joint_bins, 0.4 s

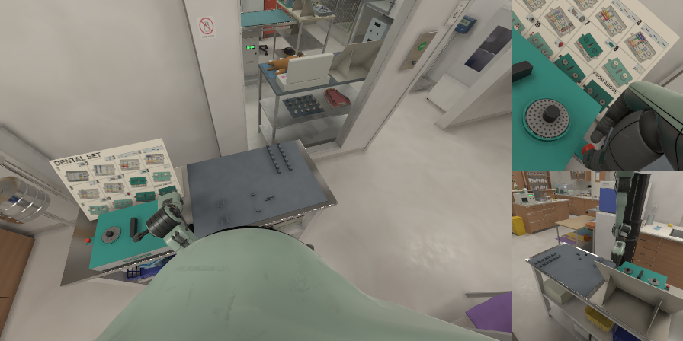R joints -44 -3 123 -16 -84 23, 436 293 953, 4 2 -100, 95 31 5, 4, tips 20 40 149, 22 71 150, 8 54 75, -14 52 67. Torso joints 730. Base. Camera 102 -8 1699, 57 -6 -82, -11 -99 0

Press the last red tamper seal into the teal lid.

136 137 161 133 90 110 43 127 118 128 126 137 128 128 127 133 128 126 133 128 128 128 128
